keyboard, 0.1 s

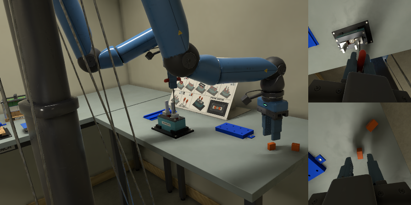R 359 381 823, 0 100 0, 24 0 -97, 34. L 53 229 1057, 0 100 0, 15 0 -99, 16. Base. Camera 1238, -3 27 96, 99 10 0

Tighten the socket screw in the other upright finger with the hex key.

L> d1 f1 w1 e12 x7
